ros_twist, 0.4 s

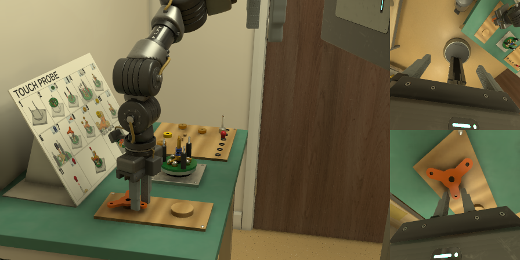R 544 -114 25, -1 -1 -100, -65 -76 1, 29. L 366 128 452, 0 0 -100, 0 -100 0, 110. Camera 638 967 592, -18 -92 -34, -98 18 3

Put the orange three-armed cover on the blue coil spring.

right_twist: {linear: {x: 0.000, y: -0.002, z: 0.001}, angular: {x: 0.00, y: 0.00, z: 0.00}}
right_gripper: {position: 0.009}
left_twist: {linear: {x: 0.000, y: 0.000, z: 0.000}, angular: {x: 0.00, y: 0.00, z: 0.00}}
left_gripper: {position: 0.110}
